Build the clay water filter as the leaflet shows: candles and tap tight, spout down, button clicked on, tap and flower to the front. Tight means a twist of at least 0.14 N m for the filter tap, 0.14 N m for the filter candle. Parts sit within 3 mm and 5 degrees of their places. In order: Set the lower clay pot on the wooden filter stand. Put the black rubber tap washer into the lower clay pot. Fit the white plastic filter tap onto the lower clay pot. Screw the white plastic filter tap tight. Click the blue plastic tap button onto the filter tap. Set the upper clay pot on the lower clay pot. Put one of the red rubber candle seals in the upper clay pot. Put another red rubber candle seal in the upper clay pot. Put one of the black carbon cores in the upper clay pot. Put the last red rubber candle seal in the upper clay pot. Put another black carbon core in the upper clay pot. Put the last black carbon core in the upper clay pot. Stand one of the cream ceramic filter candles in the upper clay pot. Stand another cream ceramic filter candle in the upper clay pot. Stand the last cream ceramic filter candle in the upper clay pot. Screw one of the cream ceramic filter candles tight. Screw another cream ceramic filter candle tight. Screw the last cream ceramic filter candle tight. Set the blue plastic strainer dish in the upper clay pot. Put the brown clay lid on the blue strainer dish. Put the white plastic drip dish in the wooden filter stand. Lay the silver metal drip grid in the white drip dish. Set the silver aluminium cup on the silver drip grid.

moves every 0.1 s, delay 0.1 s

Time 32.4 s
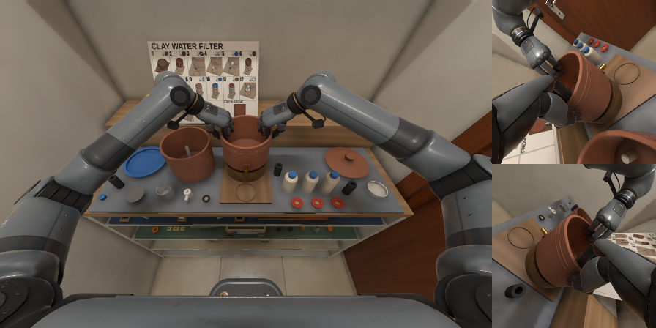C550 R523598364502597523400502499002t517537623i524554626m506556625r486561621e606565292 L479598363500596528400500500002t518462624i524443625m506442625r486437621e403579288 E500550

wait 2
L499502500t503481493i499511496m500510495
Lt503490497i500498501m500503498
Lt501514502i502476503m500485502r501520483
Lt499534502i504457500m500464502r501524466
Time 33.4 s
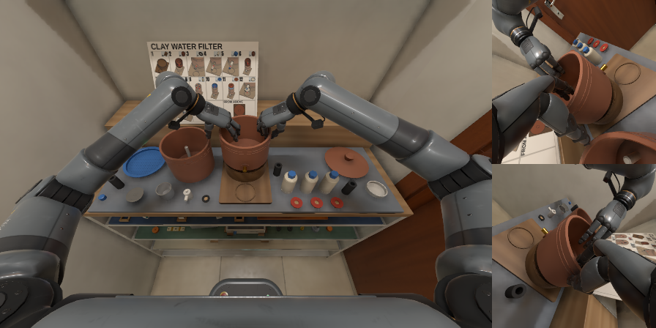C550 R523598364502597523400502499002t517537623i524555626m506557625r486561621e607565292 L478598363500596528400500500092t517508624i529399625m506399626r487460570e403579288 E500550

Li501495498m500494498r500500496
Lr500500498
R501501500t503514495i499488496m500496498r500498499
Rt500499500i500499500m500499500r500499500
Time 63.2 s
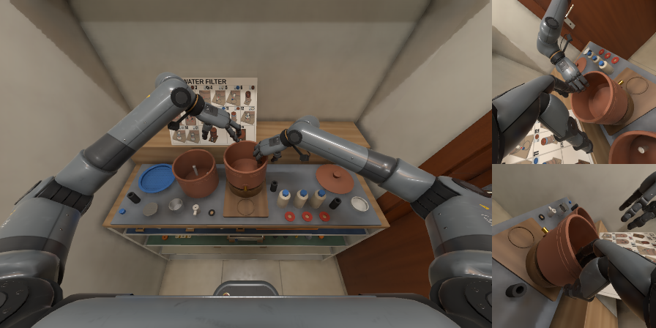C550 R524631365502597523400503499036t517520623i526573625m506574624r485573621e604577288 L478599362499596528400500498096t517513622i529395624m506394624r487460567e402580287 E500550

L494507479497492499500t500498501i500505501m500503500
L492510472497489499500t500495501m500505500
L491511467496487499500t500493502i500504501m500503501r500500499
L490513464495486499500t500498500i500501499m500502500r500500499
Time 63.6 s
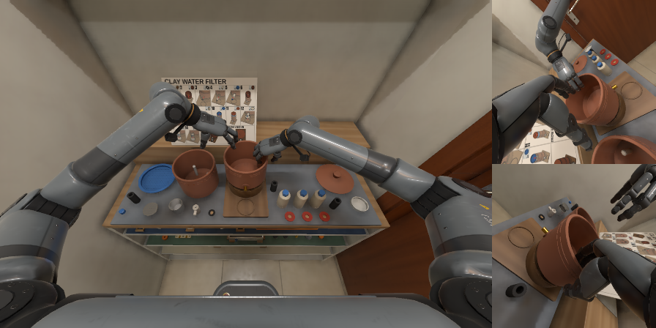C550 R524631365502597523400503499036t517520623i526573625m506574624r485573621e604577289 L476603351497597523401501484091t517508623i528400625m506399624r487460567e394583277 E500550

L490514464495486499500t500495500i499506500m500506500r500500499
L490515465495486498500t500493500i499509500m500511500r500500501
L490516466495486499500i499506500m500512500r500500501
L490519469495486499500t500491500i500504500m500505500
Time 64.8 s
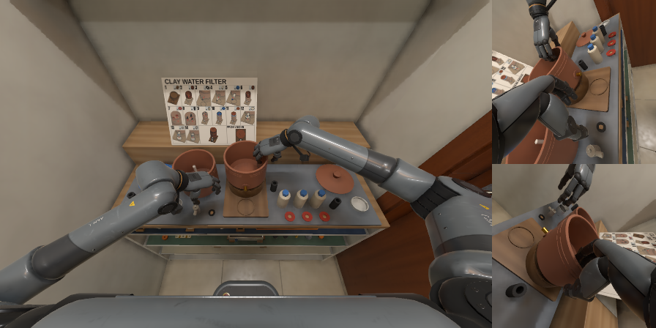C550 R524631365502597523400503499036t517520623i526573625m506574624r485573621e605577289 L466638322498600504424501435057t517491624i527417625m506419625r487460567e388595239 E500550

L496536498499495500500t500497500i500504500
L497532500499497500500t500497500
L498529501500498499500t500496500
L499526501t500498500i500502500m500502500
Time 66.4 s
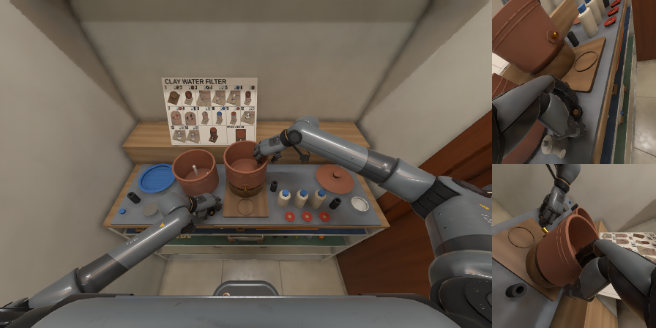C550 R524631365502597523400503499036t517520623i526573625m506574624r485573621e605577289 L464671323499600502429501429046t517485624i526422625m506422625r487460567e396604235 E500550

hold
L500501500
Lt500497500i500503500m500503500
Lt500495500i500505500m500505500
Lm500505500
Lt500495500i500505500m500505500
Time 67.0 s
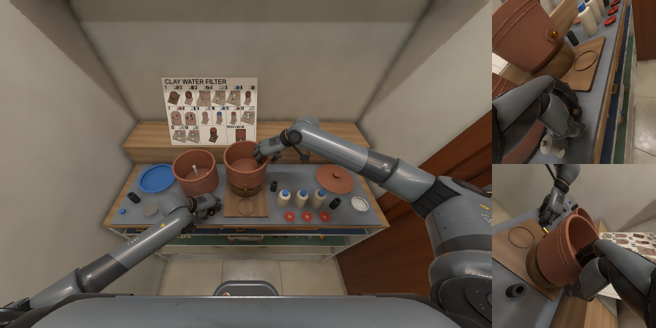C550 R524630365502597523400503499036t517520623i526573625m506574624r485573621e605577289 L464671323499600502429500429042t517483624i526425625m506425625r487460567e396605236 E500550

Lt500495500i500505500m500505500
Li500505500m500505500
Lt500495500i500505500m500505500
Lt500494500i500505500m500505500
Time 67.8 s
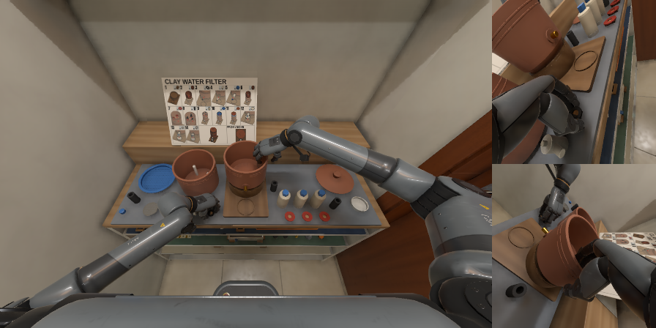C550 R524631365502597523400503499036t517520623i526573625m506574624r485573621e604577289 L464671323499600502429500429025t516477624i525437625m506435625r487460567e396605236 E500550

Lt501496499i500502500m500502499
Lt501491498i500503499m500505499r500500499
Lt502486497i500505498m500507498r500500497
R500500500 Lt502483496i499507497m500507498
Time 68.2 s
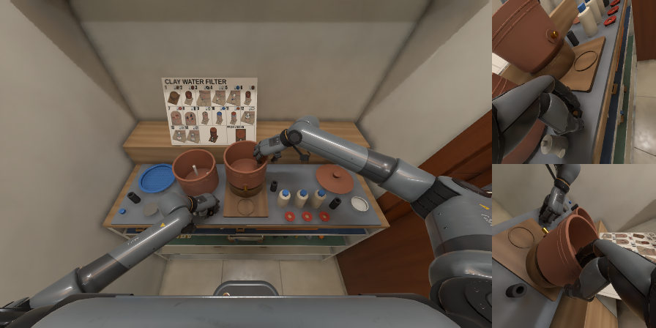C550 R524630365502597523400503499036t517520623i526573625m506574624r485573621e605577289 L464671323499600502429500429022t516475624i525438625m506436625r487460566e396604236 E500550

L500500499r500500497
L500499499i499508498m500507498r500500497
L500497500t501487497i499507498r500500497
L500494500t501490497i499506498m500506498r500500497
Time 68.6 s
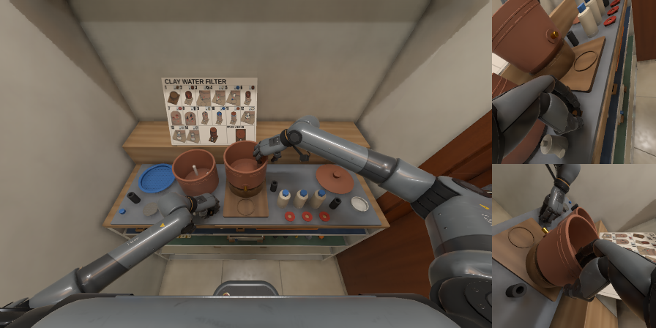C550 R524631364502597523400503499036t517520623i526573625m506574624r485573621e605577289 L464671322499600502429501429020t516473624i525439625m506436625r487460562e396604235 E500550

L501491500501500501500r500500497
L502489499502501502500t501489497
L503487499503503503500r500499498
L503486498504505505500
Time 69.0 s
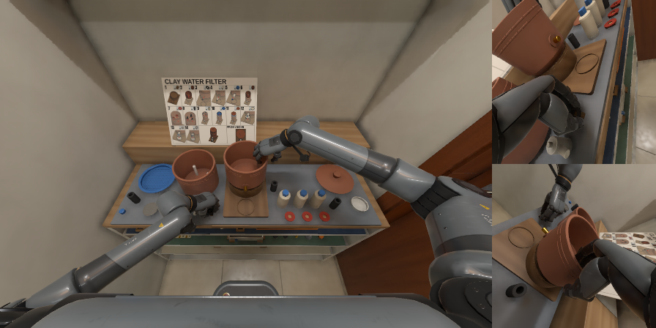C550 R524630365502597523400503499036t517520623i526573625m506574624r485573621e605577289 L465667322497600504429500430020t516474624i525439624m506436625r487460559e395603235 E500550

L505485497506507506500
L507485497508508508500r500499499
L508485496509508509500
L509485496509509509500
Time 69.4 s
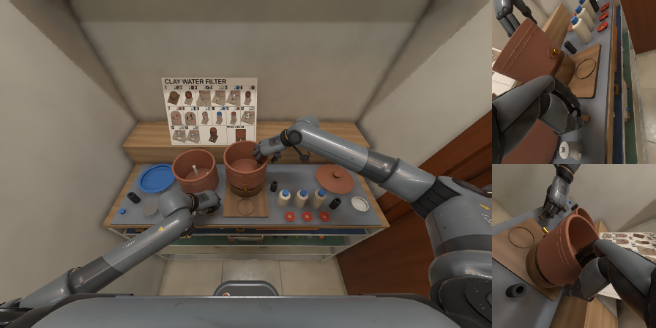C550 R524631365502597523400503499036t517520623i526573625m506574624r485573621e605577289 L467660322487598515422499438020t516474624i525439624m506436625r487458557e394603235 E500550

L509487496508509508500
L509489497508509509500
L509492499509509509500
L509494499509509509500
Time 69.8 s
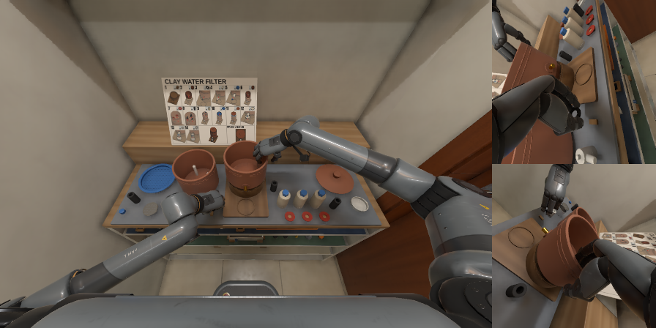C550 R524630365502597523400503499036t517520623i526573625m506574624r485573621e605577289 L470655321477593530414495449020t516474624i525439624m506436625r487458557e394603237 E500550

L510496499509509509500
L511497500509509508500
L511498500509509509500
L510499500509509509500
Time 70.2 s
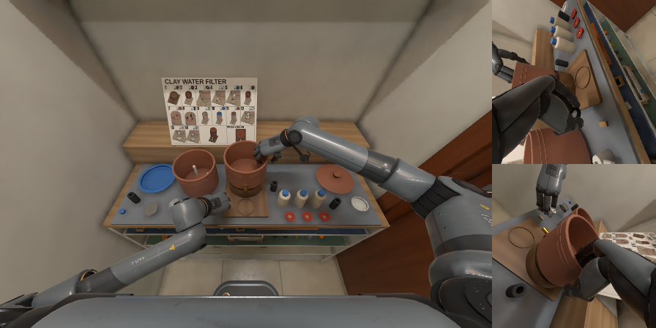C550 R524630365502597523400503499036t517520623i526573625m506574624r485573621e605577289 L474653321470584546409489460020t516474624i525439624m506436625r487458557e396605239 E500550

L510499500509509509500
L510499500509509509500
L510499500509509508500
L510499500509510508500
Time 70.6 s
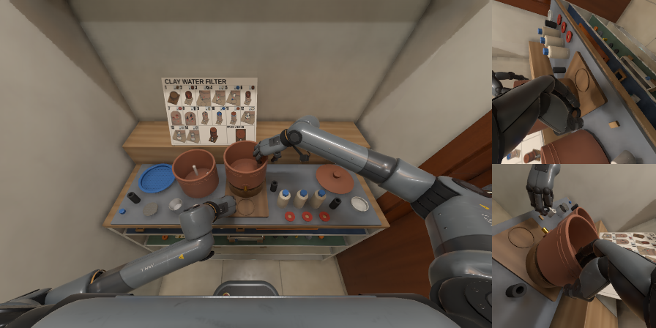C550 R524630365502597523400503499036t517520623i526573625m506574624r485573621e605577289 L478652322466572561406481471020t516474624i525439624m506436625r487458557e398607240 E500550

L510499500509509509500
L510499501509509509500
L510499501509509509500
L510499500509509509500
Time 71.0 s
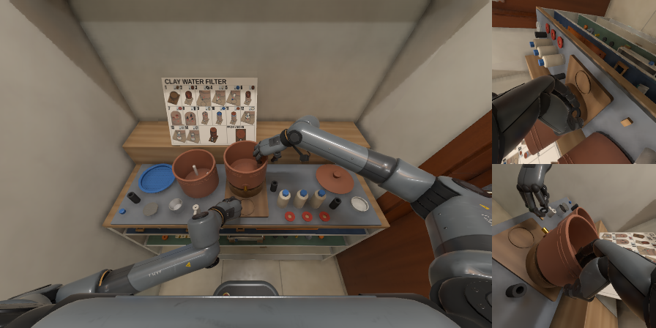C550 R524630365502597523400503499036t517520623i526573625m506574624r485573621e605577289 L483651323467558575406471481020t516474624i525439624m506436625r487458557e400608243 E500550

L509499500509509509500
L509498501509509508500
L509499501509509508500
L509499501509509509500
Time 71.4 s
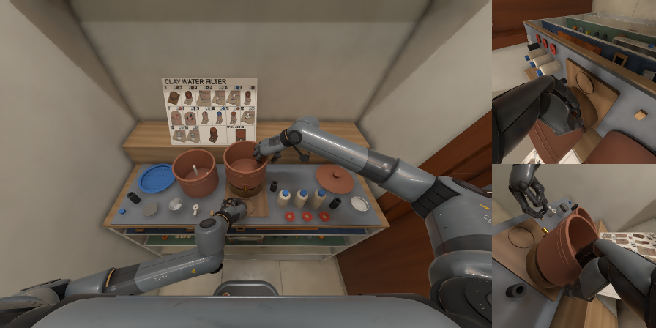C550 R524630365502597523400503499036t517520623i526573625m506574624r485573621e605577289 L487650323472542586409460489020t516474624i525439624m506436625r487458557e401608245 E500550

L509499501509509509500
L509499501508509509500
L509498501508509509500
L509499501509509509500
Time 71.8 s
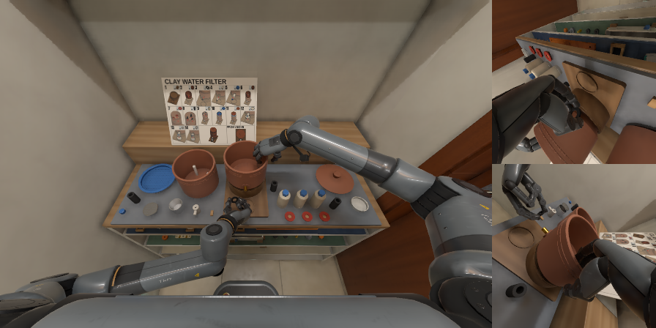C550 R524630365502597523400503499036t517520623i526573625m506574624r485573621e605577289 L491649324479526594414448496020t516474624i525439624m506436625r487458557e402608249 E500550

L510499501509509508500
L509499502509509508500
L508500503508509508500
L507500504507507507500
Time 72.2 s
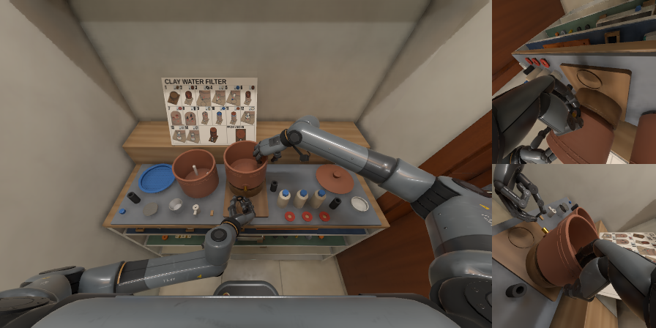C550 R524630365502597523400503499036t517520623i526573625m506574624r485573621e605577289 L495648326490511599422438499020t516474624i525439624m506436625r487458557e403608252 E500550

L506500505506506506500
L505501507504505505500t501489498m500507497r500499499
L504501509503504504500
L503501509503503503500
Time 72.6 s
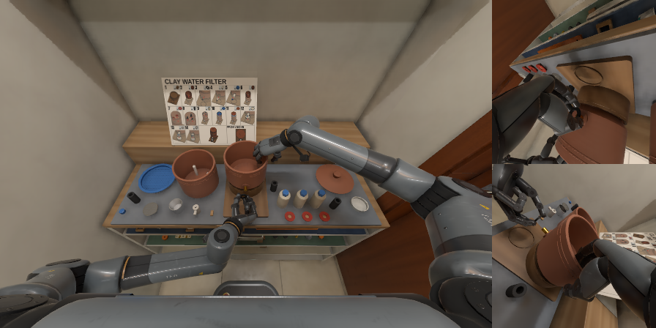C550 R524630365502597523400503499036t517520623i526573625m506574624r485573621e605577289 L498648329498503600428431500020t516474624i525439624m506437625r486457557e404608256 E500550

L503501508503502502500
L502501506502502501500
L502500504
L501500502500501501500
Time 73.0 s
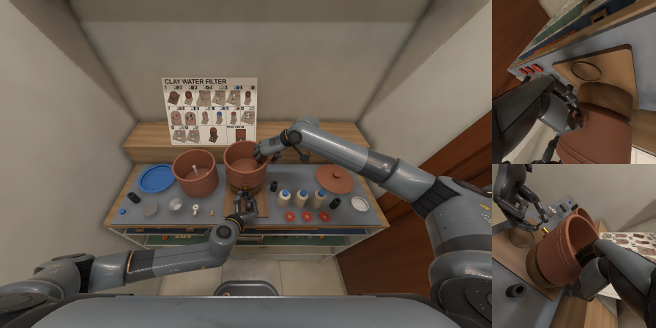C550 R524631364502597523400503499036t517520623i526573625m506574624r485573621e605577289 L499649332501499600429429500020t516475624i525439624m506437625r486457556e405608257 E500550

L500500501
hold
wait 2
L500500501
L500500503
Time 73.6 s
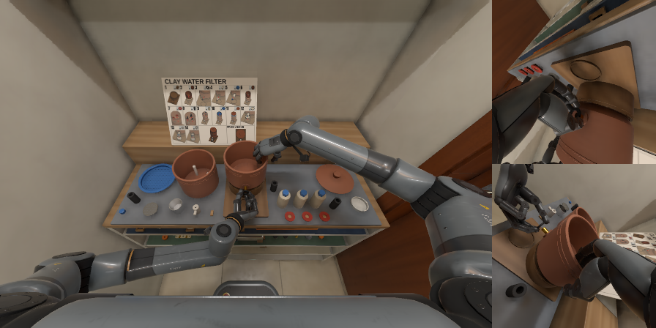C550 R524630365502597523400503499036t517520623i526573625m506574624r485573621e605577289 L499649332502499600430429501020t516475624i525439624m506437625r486457556e405608258 E500550

L500500504
L500500503
L500500503
L500499503
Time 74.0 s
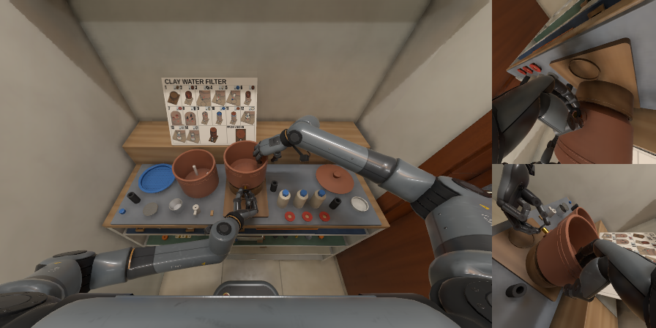C550 R524631364502597523400503499036t517520623i526573625m506574624r485573621e605577289 L499649334502499600430429501020t516475624i525439624m506437625r486457556e405608259 E500550

L500499502
L500500502
L500501503
L500500503
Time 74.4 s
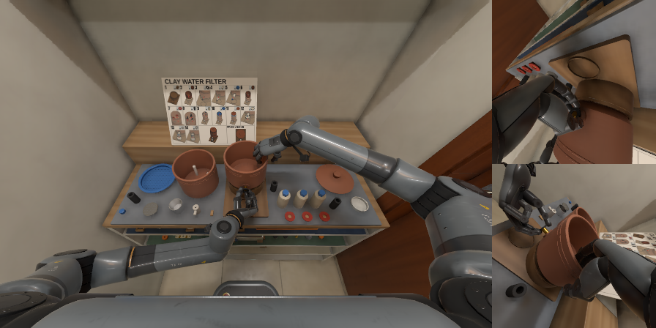C550 R524630365502597523400503499036t517520623i526573625m506574624r485573621e605577289 L499649335502499600430429501020t516475624i525439624m506437624r486457556e405607259 E500550

L500500503
L500500503
L500500502
L500499502
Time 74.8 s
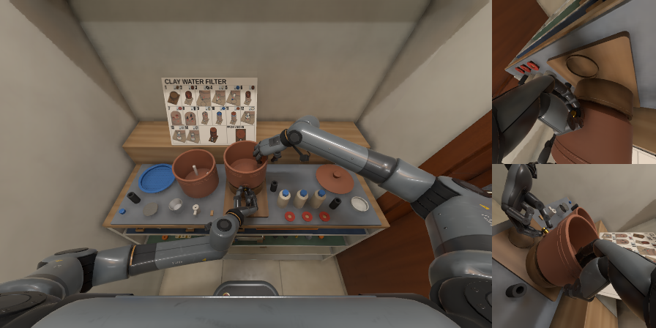C550 R524631365502597523400503499036t517520623i526573625m506574624r485573621e605577289 L499649336502499600430429501020t516475624i525439624m506437624r486457556e406607260 E500550

L500499502
L500500502
hold
L500500502t501487497
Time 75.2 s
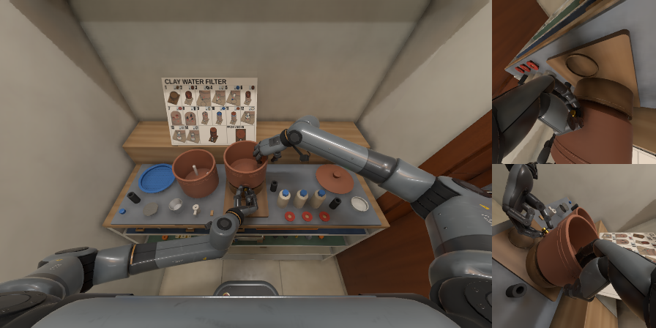C550 R524630365502597523400503499036t517520623i526573625m506574624r485573621e605577289 L499649337502499600430429501020t516475624i525440624m506437624r486457556e406607260 E500550

Lt501485497i500506499
Lt502484496m500507497
hold
Lt501488497i500505498m500505498
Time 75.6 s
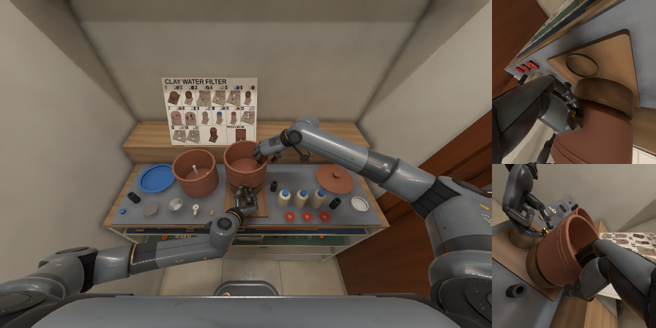C550 R524630365502597523400503499036t517520623i526573625m506574624r485573621e605577289 L499649337502499600430429501019t516474624i525440625m506437624r486457556e406607260 E500550

Lt500496499i500502499m500502499
Lt500501500i500499500m500499500
Lt500501500i500498500
Lt500502500i500498500m500498501
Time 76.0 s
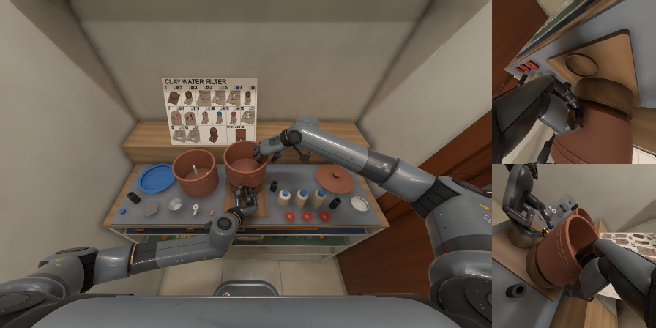C550 R524630365502597523400503499036t517520623i526573625m506574624r485573621e605577289 L499649337502499600430429501022t516476624i525439625m506437623r486457556e406607260 E500550

Lt500502500i500497500m500497501
Lt500504500i501494500m500494501r500501502
Lt500502500i501493500m500493501r500501505
Lt500499500m500493501r500501505
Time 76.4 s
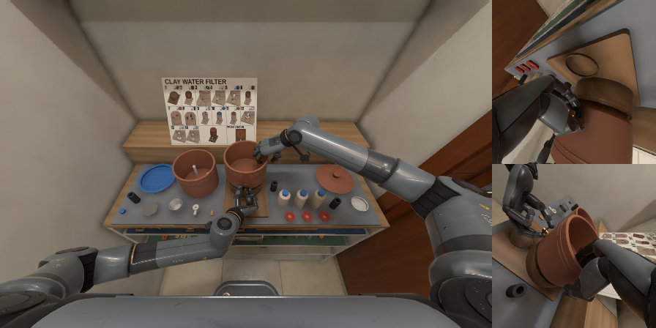C550 R524630365502597523400503499036t517520623i526573625m506574624r485573621e605577289 L499649337502499600430429501029t516479624i525434625m506433624r486458557e406607260 E500550

Lt500497500m500498501r500501505
Lr500501505
Lm500501500r500501505
hold
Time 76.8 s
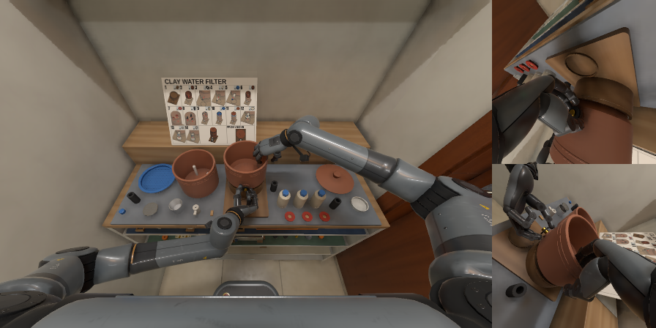C550 R524630365502597523400503499036t517520623i526573625m506574624r485573621e605577289 L499649337502499600430429501031t516477624i526430625m506430625r487459564e406607260 E500550

L500499499
L500499497
L499499494
L499498493
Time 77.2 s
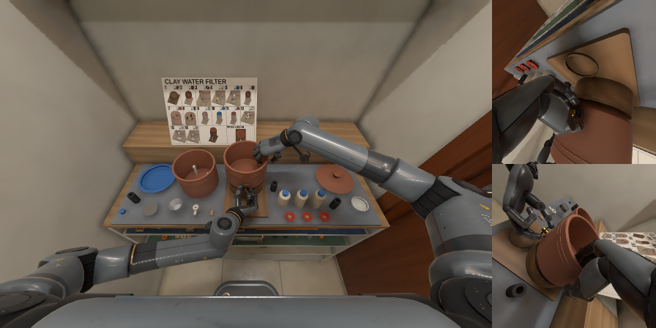C550 R524631364502597523400503499036t517520623i526573625m506574624r485573621e605577289 L499648336502499600430429501030t516477624i526430625m506430625r487459566e405607260 E500550

L499498494
L500499495
hold
hold
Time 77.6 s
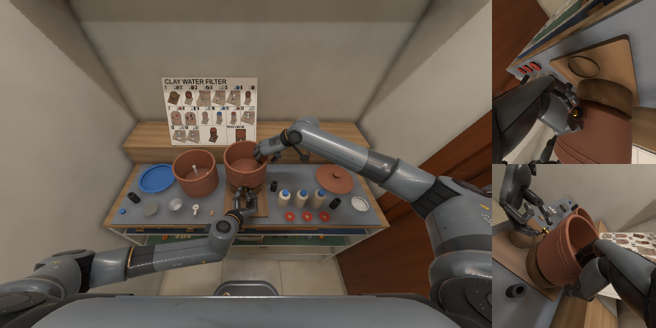C550 R524630365502597523400503499036t517520623i526573625m506574624r485573621e605577289 L499648334502499600430429501030t516477624i526430625m506430625r487459566e405607259 E500550

Lt500496500i500503500m500503500
Lt500490500i499508500m500509500
Lt500492500m500507500
Lt501494498i500503499m500502499
Lt500498500i500502500m500502500
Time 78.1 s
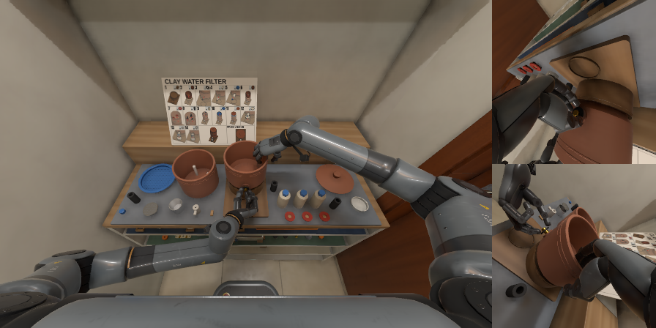C550 R524630365502597523400503499036t517520623i526573625m506574624r485573621e605577289 L499648334502499600430429501015t516469624i525437625m506437625r487459566e405607259 E500550

Lm500501500
Lt500496499i500503499m500503499r500500499
Lt500499500i500502500m500502500r500501500
Lt500498499m500501500
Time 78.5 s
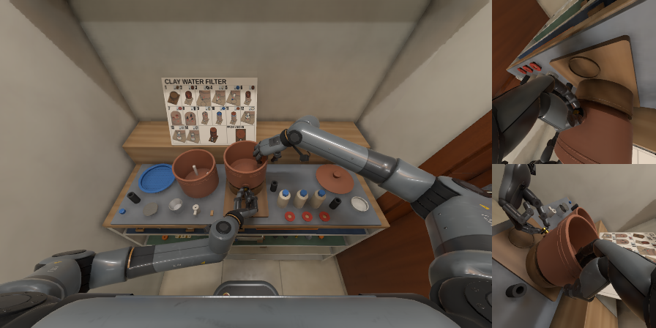C550 R524631365502597523400503499036t517520623i526573625m506574624r485573621e605577289 L499648334502499600430429501010t517466623i525439624m506439624r487459566e405607259 E500550

Lt501495499i500502500m500502500r500500499
Lt501489497i500505498m500504498r500500497
Lt501489497i500505498m500505498
Lt500496499i500501500m500501500r500500497
